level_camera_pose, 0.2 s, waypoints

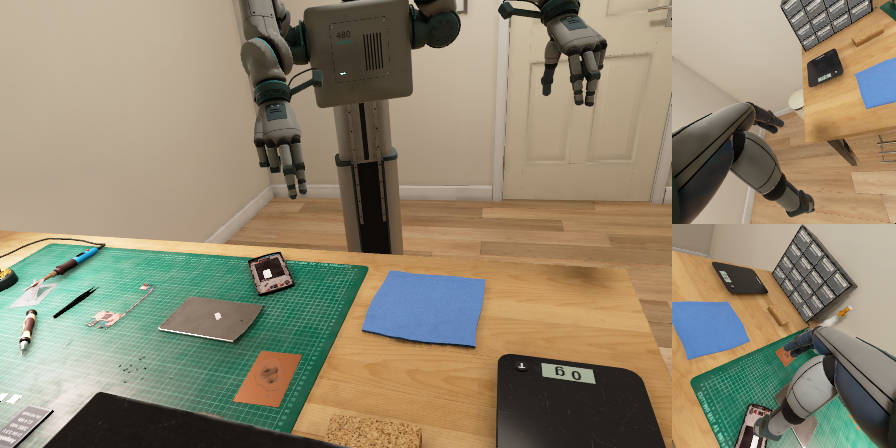R -105 263 728, 0 100 0, 13 0 -99, 93, tips 15 -10 122, 24 103 119, 6 105 123, -9 32 82, -19 34 74. L 395 197 823, 0 100 0, -13 0 99, 93, tips 15 10 122, 23 -103 119, 6 -105 123, -9 -32 78, -19 -32 71. Camera 479, -6 44 89, 99 13 0
R474566432500600500513500401093t500500500i500500500m500500500r500500500l500500500 L599549456500600500487500599093t500500500i500500500m500500500r500500500l500500500

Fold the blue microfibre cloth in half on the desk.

R474566432500600500513500401092t500507500i500495502m500493500r500499496l501499497 L598550455500600500488500599092t500493500i500505502m500506500
